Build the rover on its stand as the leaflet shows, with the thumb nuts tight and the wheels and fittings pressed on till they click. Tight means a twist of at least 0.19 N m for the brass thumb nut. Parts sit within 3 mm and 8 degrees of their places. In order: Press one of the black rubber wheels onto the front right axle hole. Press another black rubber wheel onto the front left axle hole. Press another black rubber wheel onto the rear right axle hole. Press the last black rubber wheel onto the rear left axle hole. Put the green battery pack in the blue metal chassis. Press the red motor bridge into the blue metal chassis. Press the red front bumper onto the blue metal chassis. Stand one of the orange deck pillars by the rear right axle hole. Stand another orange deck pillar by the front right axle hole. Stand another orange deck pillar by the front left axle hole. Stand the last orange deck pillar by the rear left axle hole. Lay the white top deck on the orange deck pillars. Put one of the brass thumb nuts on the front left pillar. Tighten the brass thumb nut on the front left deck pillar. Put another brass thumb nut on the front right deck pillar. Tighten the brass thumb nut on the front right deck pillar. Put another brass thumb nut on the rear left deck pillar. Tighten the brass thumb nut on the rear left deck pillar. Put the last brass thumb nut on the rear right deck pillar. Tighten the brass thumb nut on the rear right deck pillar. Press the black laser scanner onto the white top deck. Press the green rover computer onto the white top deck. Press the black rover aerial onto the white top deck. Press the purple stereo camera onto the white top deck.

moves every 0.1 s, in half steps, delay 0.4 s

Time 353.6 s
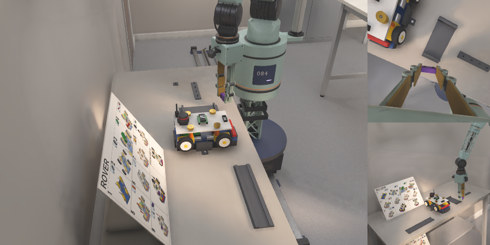C535 R538681557501600500455501589050e564496612

R492478452500430500500
R494480453500430500500
R496478454498428499500
R496478454498428499500
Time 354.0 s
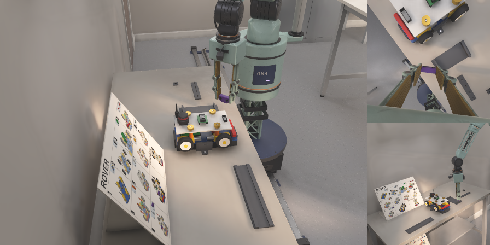C535 R537676547501600500415501553050e566496611

R496478452498430499500
R496480452497428501500
R496482454497428501500
R495482456498430499500
